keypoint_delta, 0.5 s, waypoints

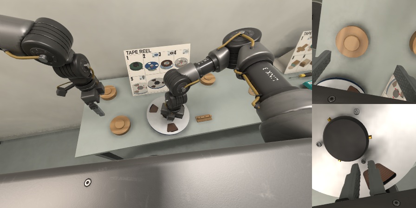R 83 587 267, 0 100 0, 97 0 -24, 15. L -254 434 278, 0 100 0, -26 0 97, 110. Base. Head -6 58. Camera 655, 0 85 53, 100 0 0

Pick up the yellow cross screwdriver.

R545459506483500520516500481 L500500500 B500500500
